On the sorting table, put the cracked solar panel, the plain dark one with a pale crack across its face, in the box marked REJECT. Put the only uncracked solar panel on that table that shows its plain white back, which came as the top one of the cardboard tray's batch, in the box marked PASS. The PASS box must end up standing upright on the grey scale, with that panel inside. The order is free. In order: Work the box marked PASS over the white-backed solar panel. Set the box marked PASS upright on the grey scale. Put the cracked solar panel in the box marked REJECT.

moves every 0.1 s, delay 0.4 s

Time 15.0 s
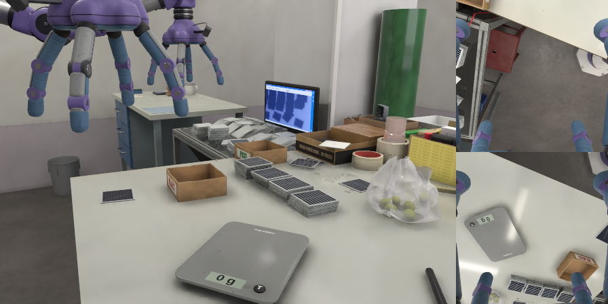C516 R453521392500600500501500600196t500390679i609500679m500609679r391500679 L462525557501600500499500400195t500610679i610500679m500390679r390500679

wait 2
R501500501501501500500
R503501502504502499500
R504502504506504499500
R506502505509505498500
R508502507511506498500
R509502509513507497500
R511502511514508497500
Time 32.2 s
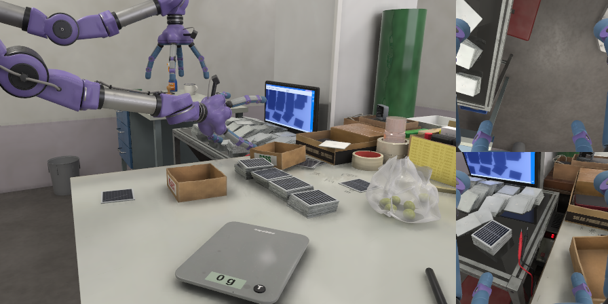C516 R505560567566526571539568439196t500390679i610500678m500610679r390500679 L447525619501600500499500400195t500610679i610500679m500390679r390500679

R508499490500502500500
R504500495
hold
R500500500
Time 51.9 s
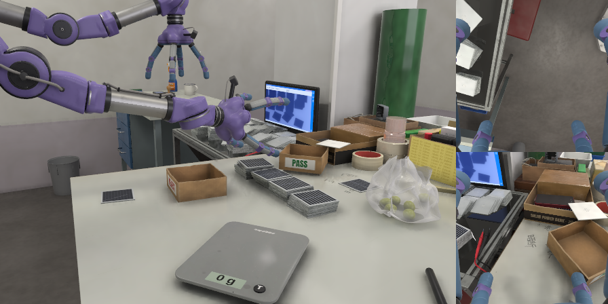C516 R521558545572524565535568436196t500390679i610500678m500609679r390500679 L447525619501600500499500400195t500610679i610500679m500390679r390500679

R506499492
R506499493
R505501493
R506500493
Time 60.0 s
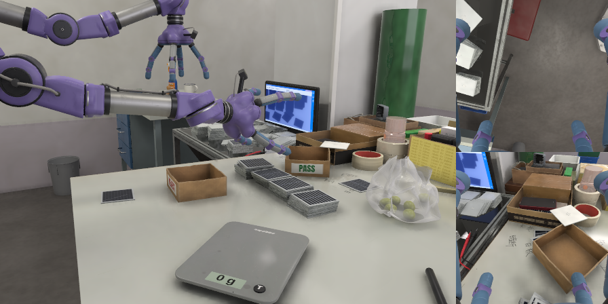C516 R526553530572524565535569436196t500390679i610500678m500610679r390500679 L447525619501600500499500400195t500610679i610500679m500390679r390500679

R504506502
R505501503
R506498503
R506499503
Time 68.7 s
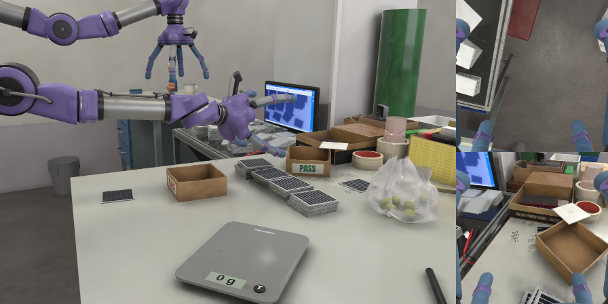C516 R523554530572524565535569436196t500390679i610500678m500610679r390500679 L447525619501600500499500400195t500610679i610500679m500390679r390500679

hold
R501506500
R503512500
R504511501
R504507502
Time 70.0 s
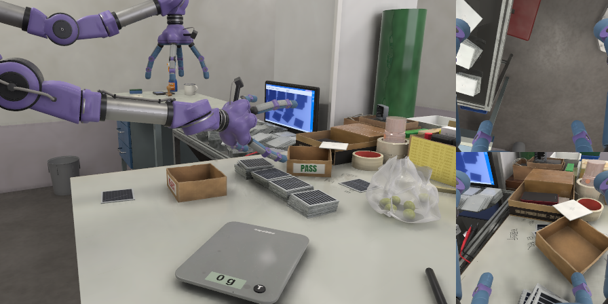C516 R525558530572523566536569437196t500390679i610500678m500610679r390500679 L447525619501600501499501400195t500610679i610500679m500390679r390500679

R503499501
hold
hold
hold
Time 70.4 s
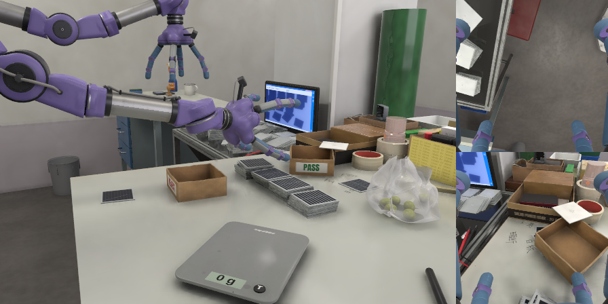C516 R527557532572523566536569437196t500390679i610500678m500610679r390500679 L447525619501600501499501400195t500610679i610500679m500390679r390500679

hold
hold
hold
hold
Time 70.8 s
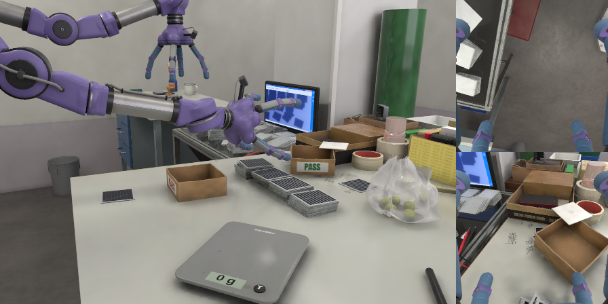C516 R528557532572523565535569437196t500390679i610500678m500610679r390500679 L447525619501600500499500400195t500610679i610500679m500390679r390500679

R500500502
R499500503
R499500503
R499500502
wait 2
R499498500
R498496499
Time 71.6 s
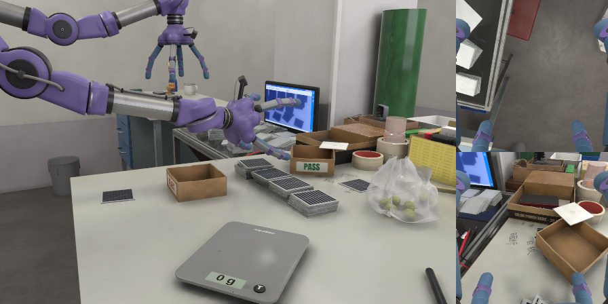C516 R527557533572523565535569437196t500390679i610500678m500610679r390500679 L447525619501600500499500400195t500610679i610500679m500390679r390500679

R499493500
R501492501
R506492503
R509496504
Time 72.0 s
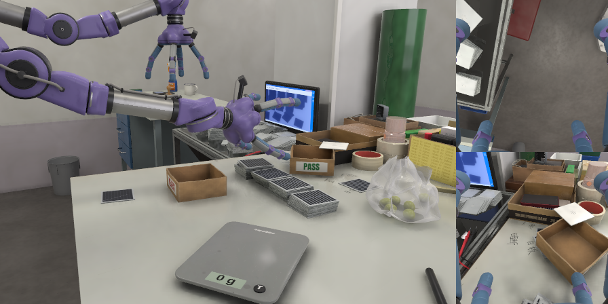C516 R527557533572523565535569437196t500390679i610500678m500610679r390500679 L447525619501600500499500400195t500610679i610500679m500390679r390500679

R508501503
R504504502
R502503500
R501501500
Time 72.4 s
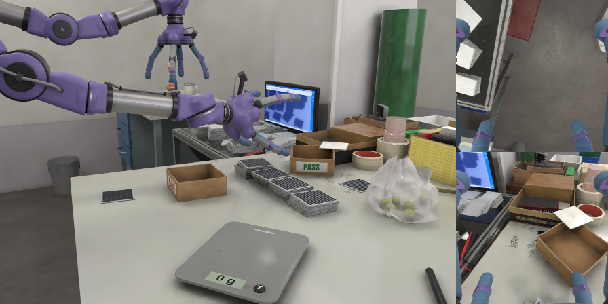C516 R528554534572523566536569437196t500390679i610500678m500610679r390500679 L447525619501600500499500400195t500610679i610500679m500390679r390500679

hold
hold
R500502500
R500504499
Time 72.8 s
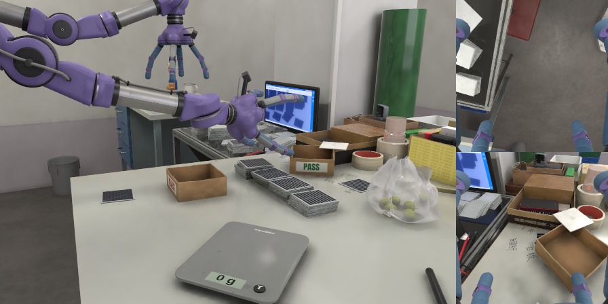C516 R530555535572523566536569437196t500390679i610500678m500610679r390500679 L447525619501600500499500400195t500610679i610500679m500390679r390500679

R500504499
R501503499
R500502499
R498502498
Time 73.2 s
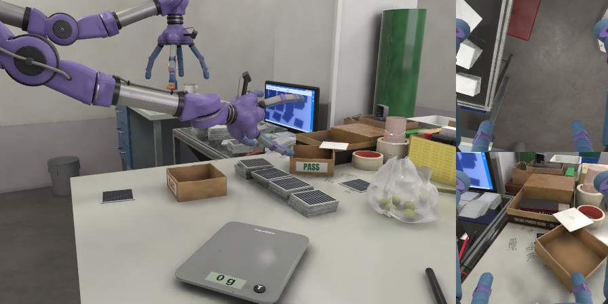C516 R530555535572523566536569437196t500390679i610500678m500610679r390500679 L447525619501600500499500400195t500610679i610500679m500390679r390500679

R496502497
R496501497
R496501498
R497500498m498502499
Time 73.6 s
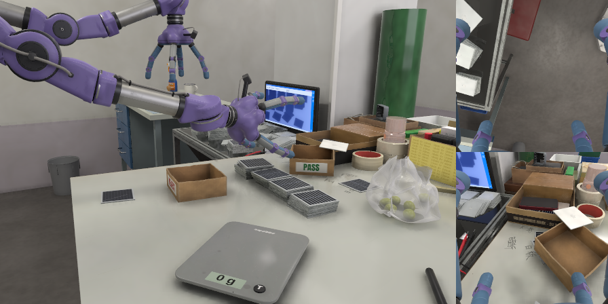C516 R530556534572523565536569437196t500390679i610500678m500610679r390500679 L447525619501600500499500400195t500610679i610500679m500390679r390500679

R498500499
hold
hold
Rm498503498
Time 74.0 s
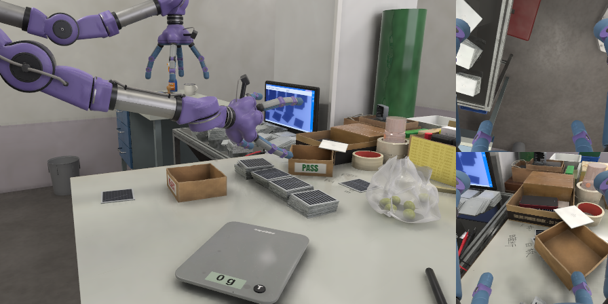C516 R529557533572523565536569436196t500390679i610500678m501608680r390500679 L447525619501600500499500400195t500610679i610500679m500390679r390500679

hold
hold
Rm498504499
hold
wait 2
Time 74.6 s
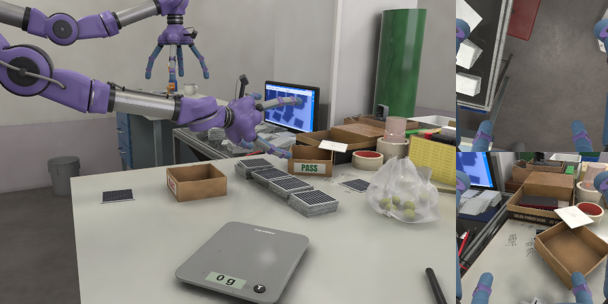C516 R528556533572523566536568437196t500390679i610500678m501609678r390500679 L447525619501600500499500400195t500610679i610500679m500390679r390500679

Rm497503499
hold
hold
R499501499
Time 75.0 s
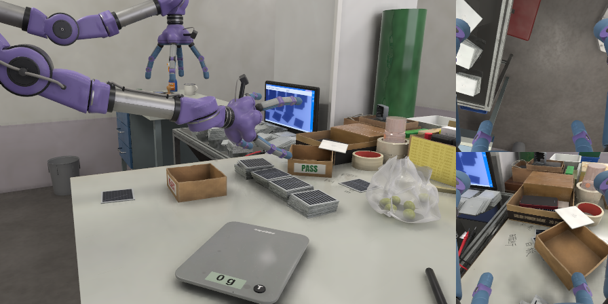C516 R528556533572523565536568436196t500390679i610500678m501610679r390500679 L447525619501600500499500400195t500610679i610500679m500390679r390500679

R498501498
R497501497
R497501497m497503499
R498501498
R498501498m497503499
R497501497
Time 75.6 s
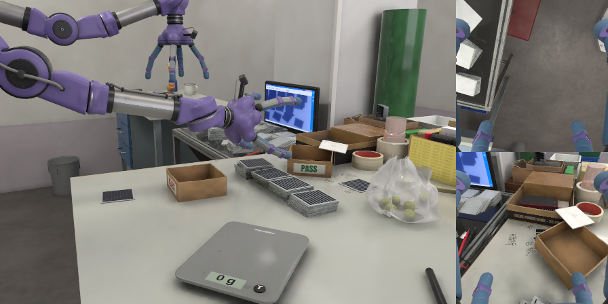C516 R528556532572523565536568436196t500390679i610500678m500609679r390500679 L447525619501600500499500400195t500610679i610500679m500390679r390500679

R497501497m497504499
hold
hold
hold
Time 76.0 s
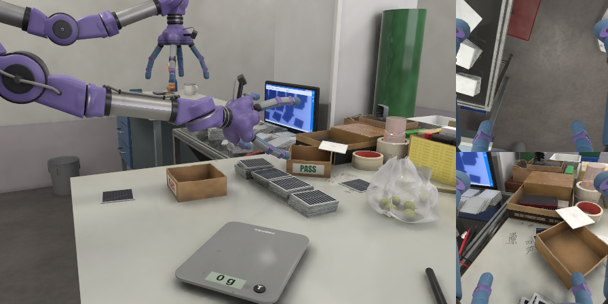C516 R527556531572523566536568436196t500390679i610500678m500609679r390500679 L447525619501600500499500400195t500610679i610500679m500390679r390500679

Rm497505498
hold
hold
R500500500m497505497
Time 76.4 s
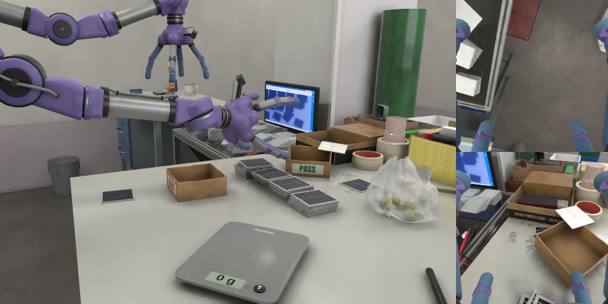C516 R526556531572523566536568436196t500390679i610500678m500609680r390500679 L447525619501600500499500400195t500610679i610500679m500390679r390500679

R500499500
R501498500m497505497
R501497500
R501496498
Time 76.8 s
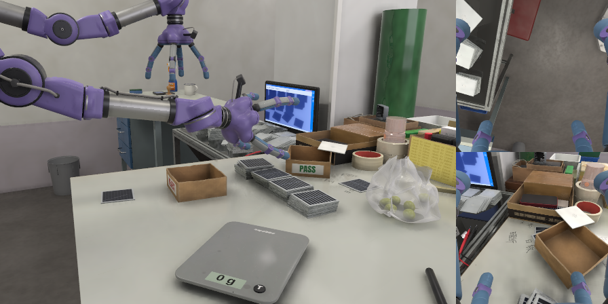C516 R526556531572523566536568436196t500390679i610500678m500609680r390500679 L447525619501600500499500400195t500610679i610500679m500390679r390500679

R501495495m499503499
R504497491
R506500489m502497501
R505506491m503496502
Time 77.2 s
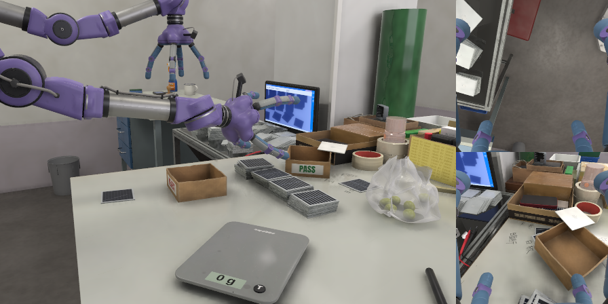C516 R526555531572523566536568437196t500390679i610500678m498612677r390500679 L447525619501600500499500400195t500610679i610500679m500390679r390500679

R502510496
R500508499m501498501
hold
hold
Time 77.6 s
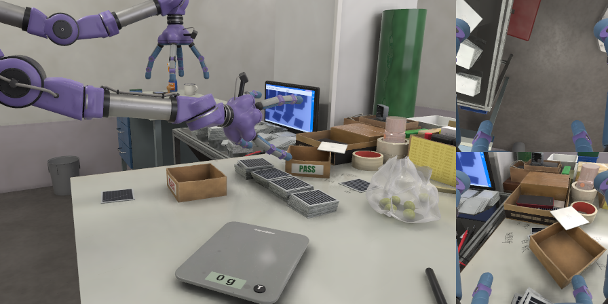C516 R528555527572523566536569437196t500390679i610500678m498613677r390500679 L447525619501600500499500400195t500610679i610500679m500390679r390500679

hold
hold
hold
hold
hold
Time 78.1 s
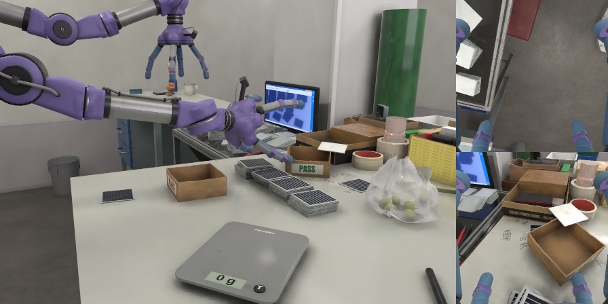C516 R528557526572523566536569437196t500390679i610500678m500610679r390500679 L447525619501600500499500400195t500610679i610500679m500390679r390500679

hold
hold
hold
hold
hold
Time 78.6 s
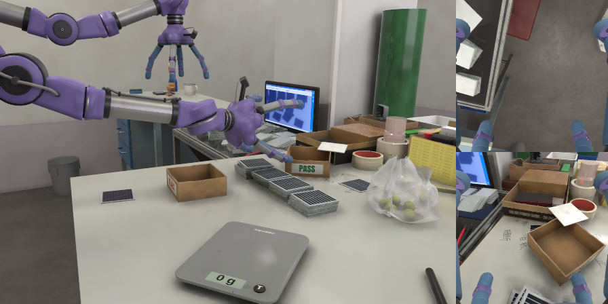C516 R528557526572523565535569437196t500390679i610500678m500610679r390500679 L447525619501600500499500400195t500610679i610500679m500390679r390500679

hold
hold
hold
hold
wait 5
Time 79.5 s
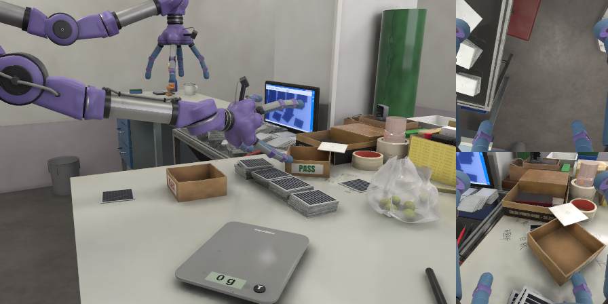C516 R528557526572523565535569437196t500390679i610500678m500610679r390500679 L447525619501600500499500400195t500610679i610500679m500390679r390500679

hold
hold
hold
hold
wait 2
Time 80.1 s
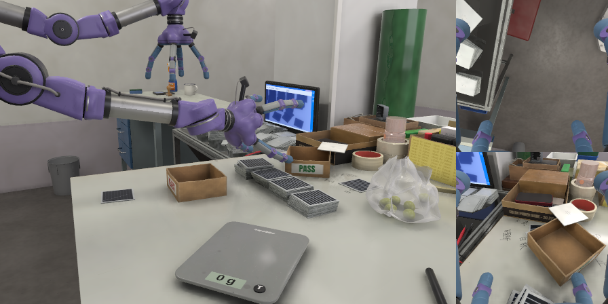C516 R528557526572523565535569437196t500390679i610500678m500610679r390500679 L447525619501600500499500400195t500610679i610500679m500390679r390500679

hold
hold
hold
hold
hold
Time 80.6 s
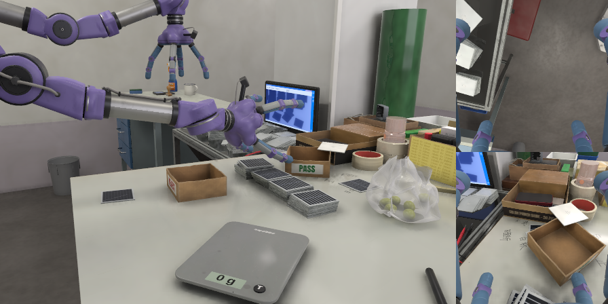C516 R528557526572523565535569437196t500390679i610500678m500610679r390500679 L447525619501600500499500400195t500610679i610500679m500390679r390500679

hold
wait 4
R500504500
R500507500
R501505502
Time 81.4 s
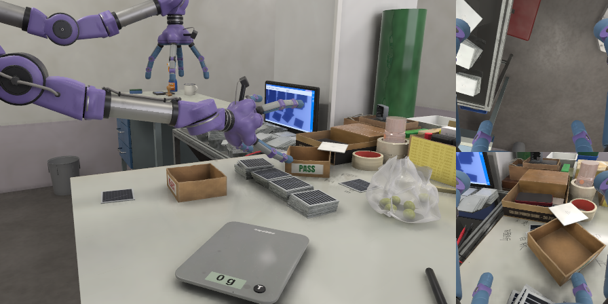C516 R528557526572523565535569437196t500390679i610500678m500610679r390500679 L447525619501600500499500400195t500610679i610500679m500390679r390500679

R501500504
R501498505
R501498505
R502498504
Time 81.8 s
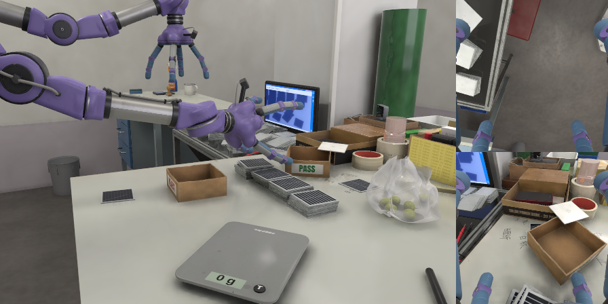C516 R528559526572523566535569437196t500390679i610500678m500610679r390500679 L447525619501600500499500400195t500610679i610500679m500390679r390500679

R502498504
R502498505
R502499506
R502499505
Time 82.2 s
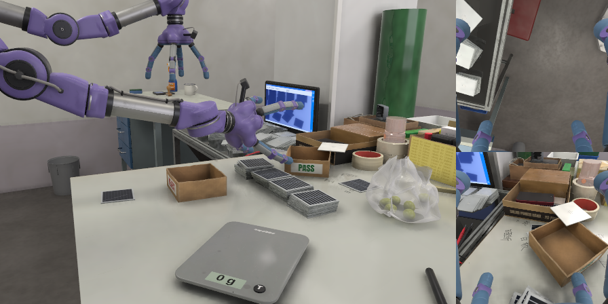C516 R529558528572523566536569437196t500390679i610500678m500610679r390500679 L447525619501600500499500400195t500610679i610500679m500390679r390500679

R502499505
R501499505
R501499505
R501499503
